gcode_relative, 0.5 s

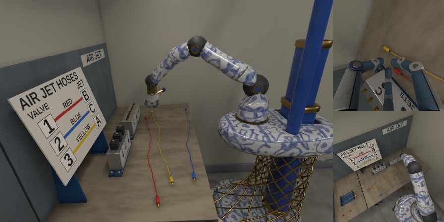R 610 -303 92, 13 -56 -82, -3 82 -57, 18, tips 0 -21 145, 13 7 144, -13 7 144. Base. Camera 448 884 572, 5 -91 -41, -100 -3 -6

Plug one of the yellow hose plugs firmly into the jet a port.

G91 G1 X12.7 Y-17.2 Z-30.9 A-9.0 B3.5 C-0.1 S24.0
M100 (thumb) 0.0 2.7 0.4
M100 (index) -0.2 0.3 -0.3
M100 (middle) 0.3 0.3 -0.3
